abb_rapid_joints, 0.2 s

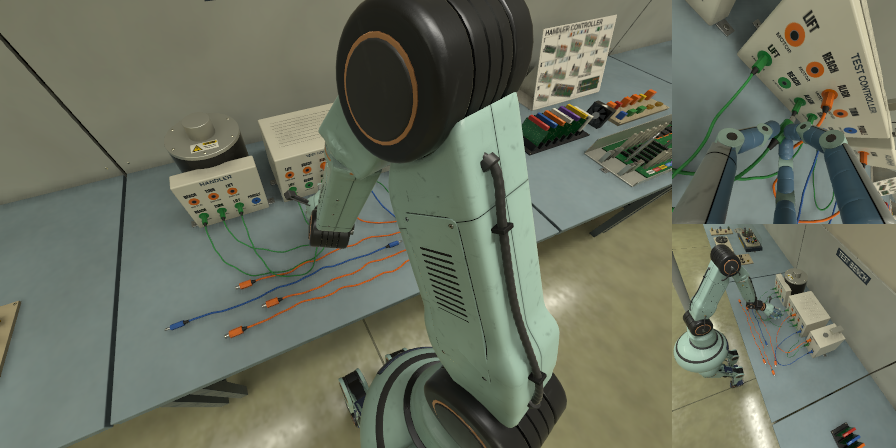R joints -15 24 136 37 -45 48, 503 38 102, 79 -20 -58, 7 -91 41, 9, tips 0 -14 147, 7 5 144, -11 9 147. Torso joints 280. Base. Head -22 55. Camera 39 183 670, 53 -22 -82, -38 -93 0
MoveAbsJ [-15.1,24.0,135.6,36.9,-44.5,48.1], vmax, fine, tool0;
g_MoveTo 8.7;
Set_thumb [0.0,-14.0,147.0];
Set_index [7.1,4.5,144.4];
Set_middle [-11.2,9.3,147.0];
Set_torso [280.0];
Set_base [0.0,0.0,0.0];
Set_head [-22.1,55.1];

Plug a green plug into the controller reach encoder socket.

MoveAbsJ [-10.6,27.0,132.3,23.1,-40.4,51.5], vmax, fine, tool0;
g_MoveTo 0.0;
Set_thumb [0.0,-9.5,144.9];
Set_index [6.4,4.0,143.9];
Set_middle [-6.7,3.8,144.0];
